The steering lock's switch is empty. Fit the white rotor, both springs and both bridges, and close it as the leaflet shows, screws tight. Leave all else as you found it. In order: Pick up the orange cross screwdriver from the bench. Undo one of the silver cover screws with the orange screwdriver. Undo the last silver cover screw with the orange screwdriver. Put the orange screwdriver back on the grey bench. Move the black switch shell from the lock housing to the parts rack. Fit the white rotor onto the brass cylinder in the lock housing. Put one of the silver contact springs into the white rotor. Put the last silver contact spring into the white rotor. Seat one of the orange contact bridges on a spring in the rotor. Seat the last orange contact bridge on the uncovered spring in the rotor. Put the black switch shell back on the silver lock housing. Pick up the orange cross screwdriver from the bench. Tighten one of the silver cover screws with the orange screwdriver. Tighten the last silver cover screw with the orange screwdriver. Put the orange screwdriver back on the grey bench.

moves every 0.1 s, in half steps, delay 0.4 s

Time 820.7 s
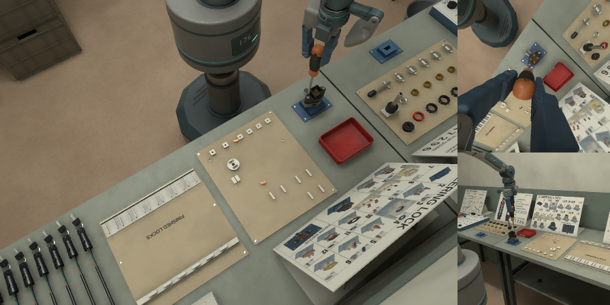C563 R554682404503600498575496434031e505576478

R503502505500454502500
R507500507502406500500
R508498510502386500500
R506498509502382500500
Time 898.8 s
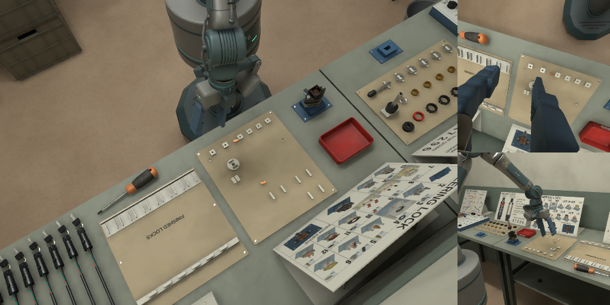C563 R489708378489598486582518555060e489582459

R610500564513428498500
R608500563513426498500
R608504563513426498500
R603518560511430498500
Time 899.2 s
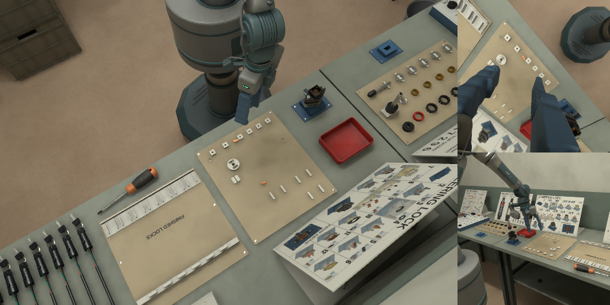C563 R512708391493599491541511590060e497580465

R593528554511436496500
R577530547511444496500
R560526536507456497500
R536526523505474497500
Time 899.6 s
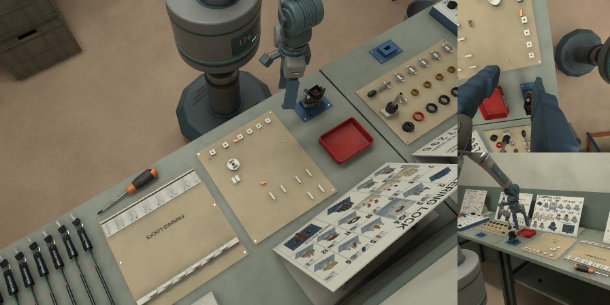C563 R535708405496600497487503599060e506579469

R516524511503490496500
R502514502500498498500
hold
R500498502
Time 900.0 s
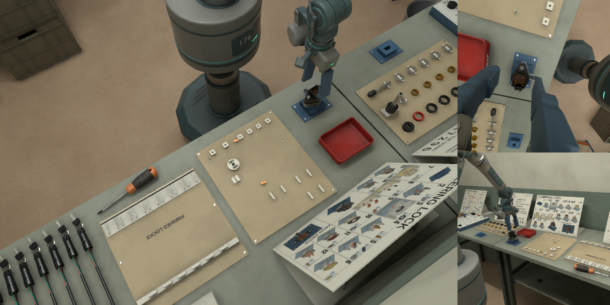C563 R552714415497600501448497586060e515582468

hold
hold
hold
hold
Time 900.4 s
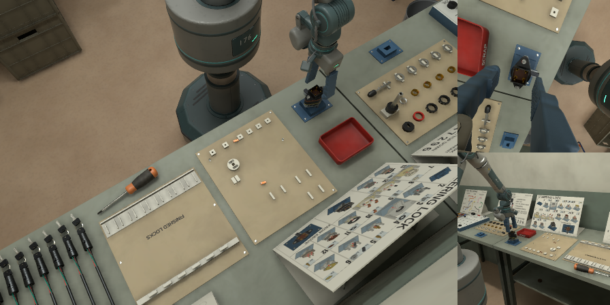C563 R554718416498600502444497583060e517584466

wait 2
R498512498500500500494
R499528496
R498534498
R498532500
R498528500
R500524500
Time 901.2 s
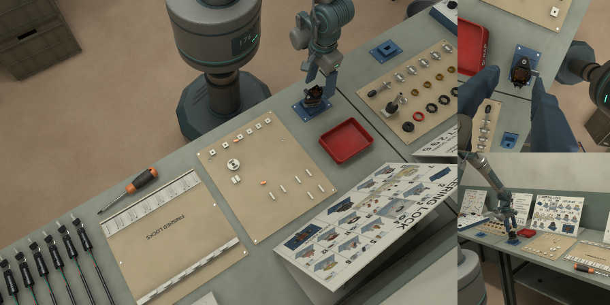C563 R554719415498600502444497583060e517584466

R502514498
R502506498
R500502498
hold
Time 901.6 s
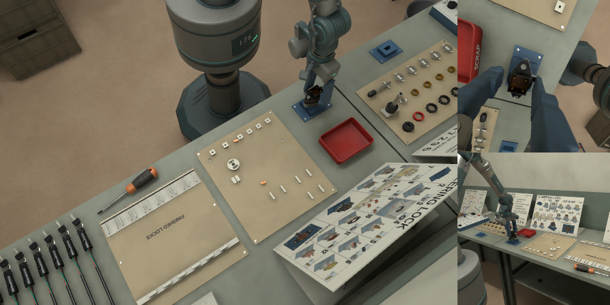C563 R554727415498600503445497583054e520588461

hold
R500496502
R500496502500500500486
hold
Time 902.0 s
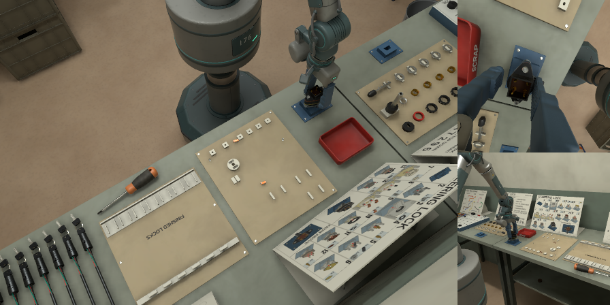C563 R554729414498600502445497583054e521590460

R500498502
hold
hold
R500498502500500500496
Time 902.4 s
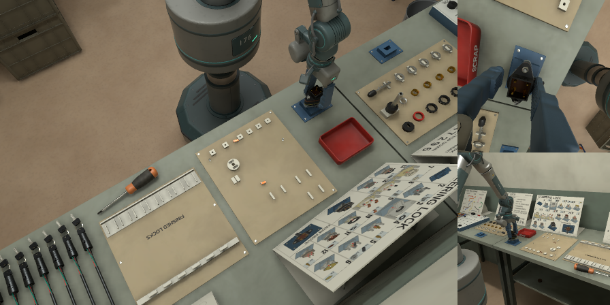C563 R554729414498600502445497583052e521590460

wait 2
R500494502
R500488502
R500480502
R498478502
R498480502
